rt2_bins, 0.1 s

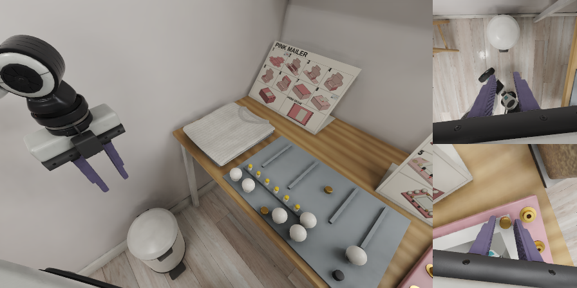R 253 -733 48, 0 0 -100, -96 -28 0, 38. L 319 302 224, 0 0 -100, 86 -51 0, 36. Base. Camera 148 19 586, 67 16 -73, 23 -97 0

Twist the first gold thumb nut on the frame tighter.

0 128 131 136 128 128 131 180 128 128 128 128 128 128 184 128 128 128
